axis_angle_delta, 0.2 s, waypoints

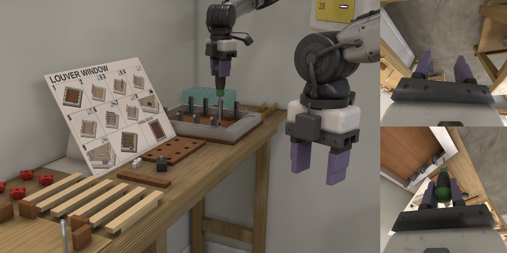R 291 -353 231, 0 0 -100, -49 87 0, 29. L 266 400 200, 0 1 -100, -57 82 0, 52. Base. Camera 527 1003 453, -10 -95 -28, -99 10 0

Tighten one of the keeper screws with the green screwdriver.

right position: 0.0 0.2 -0.3; rotation: -0.04 0.00 -1.00 14.0; gripper: 0.0
left position: 0.0 0.0 0.0
base: 0.0 0.0 0.0
